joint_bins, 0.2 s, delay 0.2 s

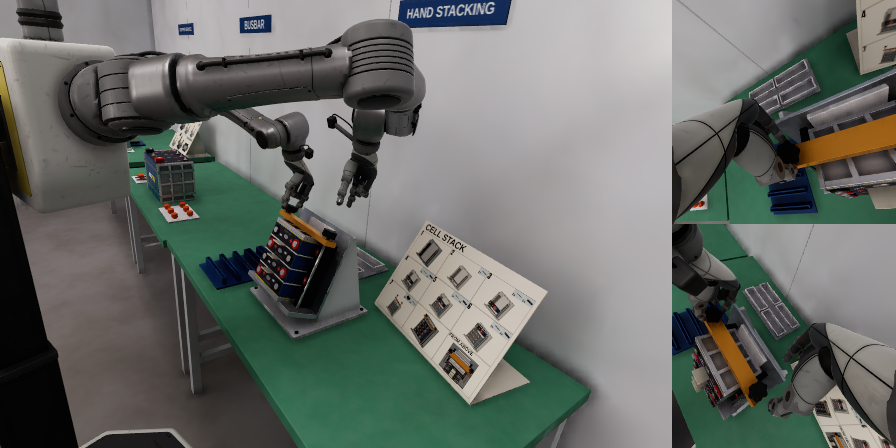R joints 81 84 -94 98 -74 52 -163, 556 -332 356, -39 12 -91, 91 21 -36, 42, tips 12 11 134, 16 91 135, 7 47 80, -11 43 71. L joints 88 15 -88 91 73 -82 93, 580 -121 280, -39 12 -91, -92 -2 39, 21, tips 14 -25 134, 16 -77 136, 7 -47 80, -11 -43 71. Torso joints 885. Base. Camera -231 -896 682, 74 55 -38, 62 -78 7

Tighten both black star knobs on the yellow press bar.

128 128 128 128 128 128 128 104 128 128 128 128 128 128 128 128 128 128 128 128 128 128 128 128 128 128 128 7 129 123 126 129 132 126 128 128 126 128 128 127 128 128 128 128
